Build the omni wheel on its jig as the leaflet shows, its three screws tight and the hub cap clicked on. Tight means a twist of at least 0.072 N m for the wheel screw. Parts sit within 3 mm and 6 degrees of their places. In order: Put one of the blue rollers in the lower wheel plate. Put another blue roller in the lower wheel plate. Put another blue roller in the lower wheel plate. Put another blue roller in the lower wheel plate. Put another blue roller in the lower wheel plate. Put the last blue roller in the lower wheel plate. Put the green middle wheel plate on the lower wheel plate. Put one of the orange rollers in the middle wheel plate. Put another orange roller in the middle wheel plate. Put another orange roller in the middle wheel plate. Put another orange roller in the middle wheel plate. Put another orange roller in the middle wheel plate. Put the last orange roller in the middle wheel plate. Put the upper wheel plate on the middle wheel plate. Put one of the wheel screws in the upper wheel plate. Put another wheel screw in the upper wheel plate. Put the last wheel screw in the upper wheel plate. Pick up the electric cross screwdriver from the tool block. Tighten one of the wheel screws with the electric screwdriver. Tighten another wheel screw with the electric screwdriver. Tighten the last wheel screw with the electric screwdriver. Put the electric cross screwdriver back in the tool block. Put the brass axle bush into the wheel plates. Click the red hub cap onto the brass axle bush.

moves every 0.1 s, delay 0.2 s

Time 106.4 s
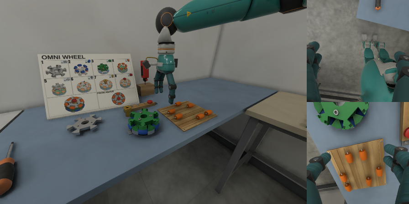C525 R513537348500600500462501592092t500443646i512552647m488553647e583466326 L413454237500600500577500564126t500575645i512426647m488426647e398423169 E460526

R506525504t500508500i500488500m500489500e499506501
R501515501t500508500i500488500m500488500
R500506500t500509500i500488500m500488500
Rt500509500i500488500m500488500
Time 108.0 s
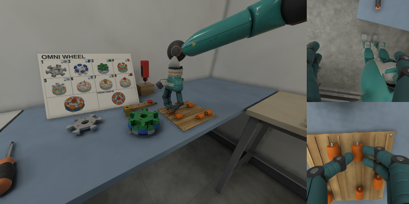C525 R521558354500600500449500586014t500484643i512515645m488515645e585473325 L413453237500600500577500564126t500575645i512426647m488426647e398423169 E460526

R500501500
hold
hold
Rt500505500i500495500m500495500
hold
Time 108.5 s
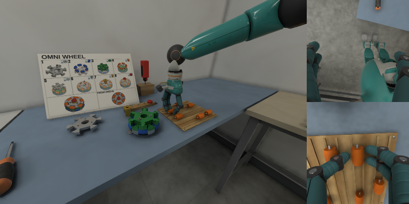C525 R521560354500600500449500586028t500477646i512522647m488522647e585474325 L413453237500600500577500564126t500575645i512426647m488426647e398423169 E460526

Rt500505500i500495500m500495500
Ri500495500m500495500
Rt500502499i500498499m500498499
Rt500507497i500496498m500496498
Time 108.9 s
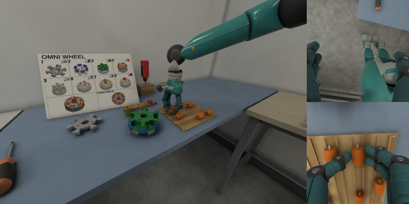C525 R521560354500600500449500586020t500481646i512518647m488518647e585474325 L413453237500600500577500564126t500575645i512426647m488426647e398423169 E460526

R500497500t500511495i500493497m500493497
R500485500t500512495
R499470499t500510496m500492497
R496455493502500502500i500492498
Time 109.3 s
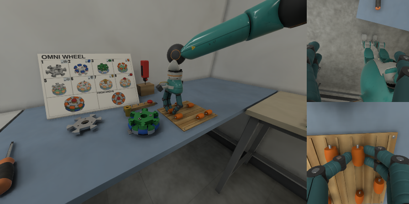C525 R521559354500600500449500586018t500482645i512517646m488517646e585473325 L413453237500600500577500564126t500575645i512426647m488426647e398423169 E460526

R490450484504500504500
R480462469508501508500t500510497
R472479456511501512500
R467491450513501515500
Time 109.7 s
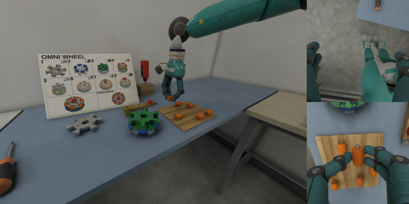C525 R518540349495600505450493586017t500483645i512517647m488517646e589465324 L413453237500600500577500564126t500575645i512426647m488426647e398423169 E460526

R466501449513501515500
R469512452511501513500
R475520461509501511500e481526508
R485523477505501507500
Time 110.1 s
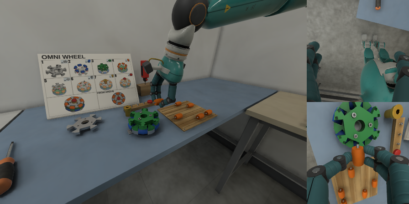C525 R503537328475594525455466583017t500482645i512517647m488517646e591464323 L413453237500600500577500564126t500575645i512426647m488426647e398423169 E460526

R494521491502500504500
R499513498
hold
R500500500
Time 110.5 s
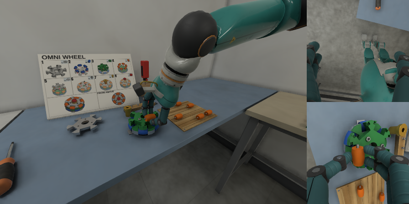C525 R498547319467589531459457580017t500482645i512517647m488517646e585475325 L413454237500600500577500564126t500575645i512426647m488426647e398423169 E460526

hold
R500501500
R500503500
R501505500
R501505500500499501500
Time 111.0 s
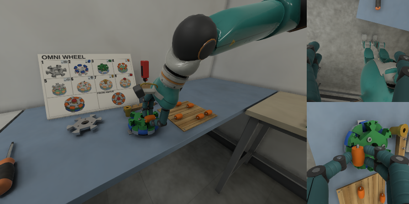C525 R497547319467589531459457580017t500482645i512517647m488517646e585476325 L413454237500600500577500564126t500575645i512426647m488426647e398423169 E460526

R501504500
R501503501500500500500
R501502501500500499500
R500503500501500497500
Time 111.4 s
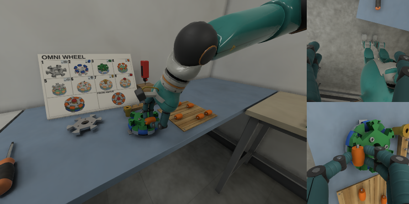C525 R498549319466589531459456580017t500482645i512517647m488517646e586477325 L413454237500600500577500564126t500575645i512426647m488426647e398423169 E460526

R498503499503500495500
R498503499505500493500
R499503499505500493500
R499503499503500495500
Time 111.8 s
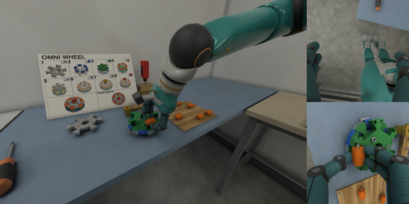C525 R498550319471590533456457579017t500482645i512517647m488517646e583478326 L413454237500600500577500564126t500575645i512426647m488426647e398423169 E460526

R500502500501500497500
R500501500
hold
hold
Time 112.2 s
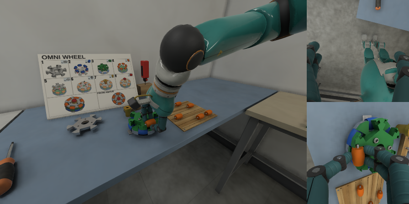C525 R498551319477590537453457577017t500482645i512517647m488517646e578480327 L413454237500600500577500564126t500575645i512426647m488426647e398423169 E460526

Rt500507498i500494498m500495499
Rt500502499i500498499m500499499
Rt500499500i500501500m500501500
Rt500498500i500502500m500502500
Rt500497500i500504500m500503500
Rt500497500m500503500
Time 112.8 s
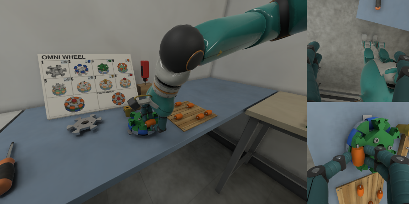C525 R497551319477590537453457577020t500481646i512518647m488518646e577480327 L413454237500600500577500564126t500575645i512426647m488426647e398423169 E460526

R500500500m500502500
Ri500502500
R501497499t500499500m500501500
R503487495
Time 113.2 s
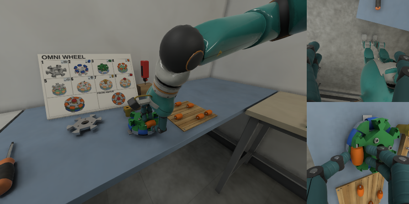C525 R497551319477590537453457577026t500478646i512521647m488521646e577480327 L413454237500600500577500564126t500575645i512426647m488426647e398423169 E460526

R507476495
R515468506496501497500
R523467519491501494500
R531478532487501492500
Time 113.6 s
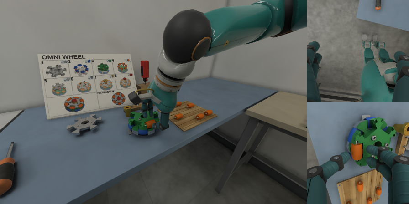C525 R499546318477590537453456577028t500477646i512522647m488522646e579477327 L413454237500600500577500564126t500575645i512426647m488426647e398423169 E460526

R538492540484501490500
R540500542483501490500
R537507538484500491500
R530519529488500492500
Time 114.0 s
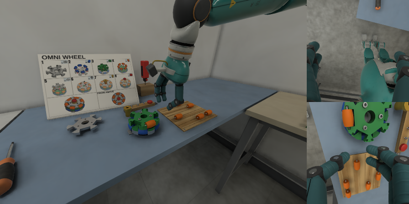C525 R513537330488597520451477584028t500477646i512522647m488522646e592463322 L413454237500600500577500564126t500575645i512426647m488426647e398424169 E460526

R521529520492500494500
R511530510496500497500
R503523504
R501512500e496502502
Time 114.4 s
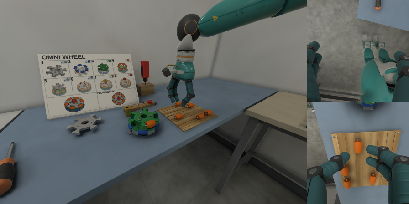C525 R526544343499600501450499587028t500477646i512522647m488522646e595464321 L413454237500600500577500564126t500575645i512426647m488426647e398423169 E460526

hold
R500500500500500500500
hold
hold
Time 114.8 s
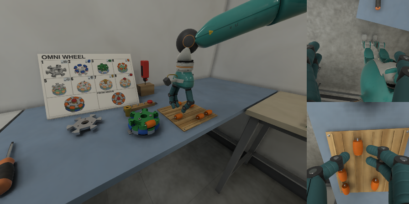C525 R527550343500600500450500587028t500477646i512522647m488522646e594465322 L413454237500600500577500564126t500575645i512426647m488426647e398423169 E460526

R500510500
R500519500500501500500
R500522500
R500518500
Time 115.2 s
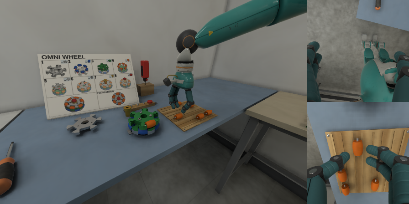C525 R527552344500600500450500587028t500477646i512522647m488522646e593466322 L413454237500600500577500564126t500575645i512426647m488426647e398423169 E460526

R500512500
R500506500
hold
hold
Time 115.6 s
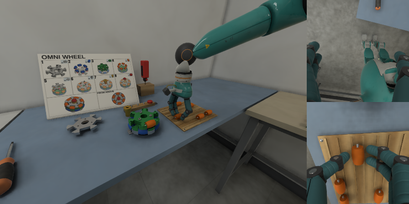C525 R527560343500600500451501587028t500477646i512522647m488522646e592470323 L413454237500600500577500564126t500575645i512426647m488426647e398423169 E460526

hold
Rt500505500i500495500m500496500
hold
Rt500505500i500495500m500496500
Rt500505500i500495500m500496500
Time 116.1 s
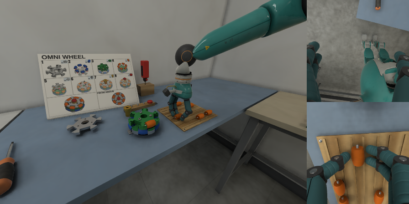C525 R527560343500600500451500587024t500479646i512520647m488520646e592471323 L413454237500600500577500564126t500575645i512426647m488426647e398423169 E460526

Rt500501500i500499500m500495500
Rt500504498i500497499m500498499
Rt500509496i500494497m500495498
Rt500512495i500492497m500493497
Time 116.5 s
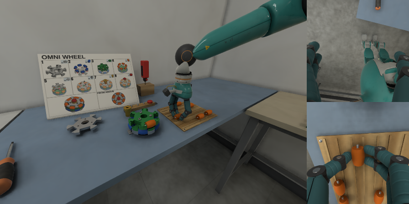C525 R527560343500600500451500587019t500481646i512518647m488517647e592471323 L413454237500600500577500564126t500575645i512426647m488426647e398423169 E460526

hold
Ri500492497m500492497
R500493500
R500480501
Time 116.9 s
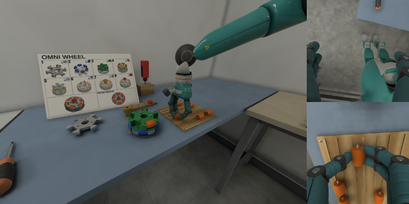C525 R527560343500600500451500587017t500483645i512517646m488517646e592471323 L413454237500600500577500564126t500575645i512426647m488426647e398423169 E460526

R498464499501502501500
R493452495502505502500
R482454489505513503500
R467467480509523506500
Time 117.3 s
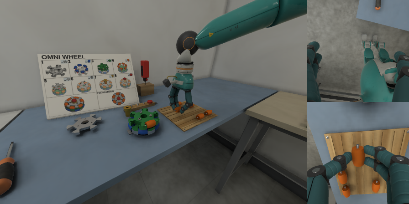C525 R527549343499600501453499588017t500483645i512517646m488517646e594466322 L413454237500600500577500564126t500575645i512426647m488426647e398423169 E460526

R458482474512529508500
R456493472513531507500
R456499472513532505500
R454501472515533504500
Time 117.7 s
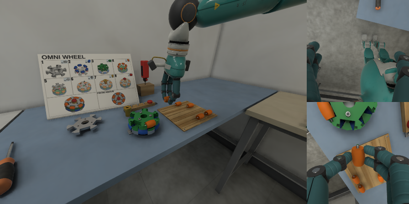C525 R512536334493598517487482597017t500483645i512517646m488517646e591463323 L413454237500600500577500564126t500575645i512426647m488426647e398423169 E460526

R452503472516534502500
R456512475515531501500e414527502
R465521480512525500500e426516494
R480524488507515499500e454507493
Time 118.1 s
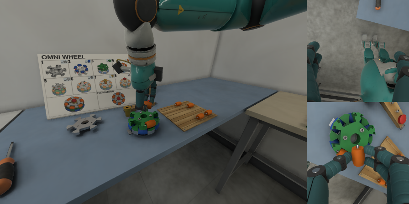C525 R492537323503592540534461586017t500483645i512517646m488517646e562474330 L413454237500600500577500564126t500575645i512426647m488426647e398423169 E460526

R493520495503506500500e480505495
R499512499
hold
hold
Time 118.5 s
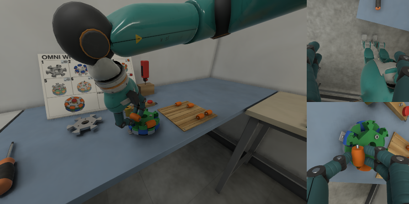C525 R484546319512587547549453573017t500483645i512517646m488517646e541479328 L413454237500600500577500564126t500575645i512426647m488426647e398423169 E460526

R499503500499500499500
R499506500499501499500
R500506500
R500504500
